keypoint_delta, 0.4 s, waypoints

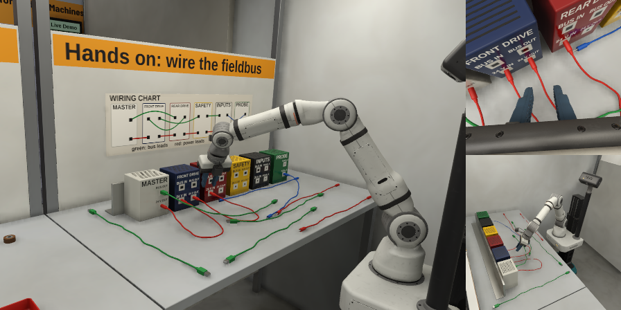R -65 387 1269, -20 88 43, 91 1 41, 30. Base. Camera 510, 1 21 98, 100 -6 0

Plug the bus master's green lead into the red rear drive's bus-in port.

R592522565549500533557499488 B500500500
